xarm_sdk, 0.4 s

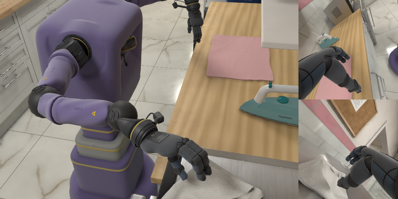R 596 -717 1209, 60 -34 -72, 64 -34 69, 55, tips 17 5 106, 26 75 107, 7 75 107. L 443 241 1047, -5 10 -99, -53 84 11, 75, tips 17 5 106, 26 -86 107, 7 -86 107. Camera 656 -1144 1730, -25 76 -61, 96 27 -6
right.set_servo_cartesian([596.2, -717.5, 1208.5, 136.1, 0.5, 61.3])
right.set_gripper_position(566)
right.move_thumb(17.0, 4.7, 106.0)
right.move_index(26.3, 75.2, 106.9)
right.move_middle(7.2, 75.2, 106.9)
left.set_servo_cartesian([443.3, 241.2, 1046.7, 173.9, 0.6, -147.6])
left.set_gripper_position(773)
left.move_thumb(16.5, 5.1, 105.7)
left.move_index(26.3, -85.5, 106.8)
left.move_middle(7.2, -85.5, 106.8)

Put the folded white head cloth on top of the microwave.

right.set_servo_cartesian([594.5, -717.5, 1203.7, 138.5, 0.1, 73.1])
right.set_gripper_position(573)
right.move_thumb(17.1, 4.4, 105.5)
right.move_index(26.3, 75.4, 106.9)
right.move_middle(7.2, 75.4, 106.9)
left.set_servo_cartesian([443.4, 241.2, 1046.7, 173.9, 0.5, -147.6])
left.set_gripper_position(777)
left.move_thumb(16.5, 5.5, 105.6)
left.move_index(26.3, -85.5, 107.1)
left.move_middle(7.2, -85.5, 106.7)
